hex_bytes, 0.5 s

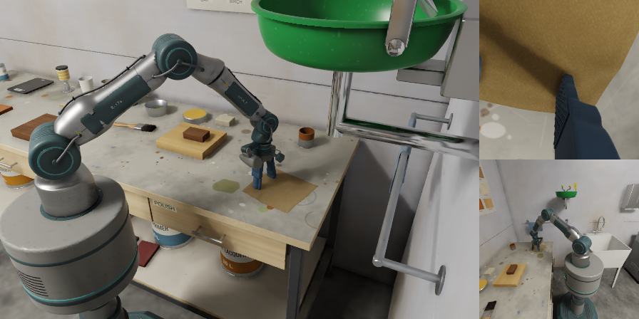R 47 795 1080, -8 99 -9, -64 -13 -76, 75. Camera 1668, -1 53 85, 100 2 0

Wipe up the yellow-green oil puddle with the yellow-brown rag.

71990B8247BB82C6892A9
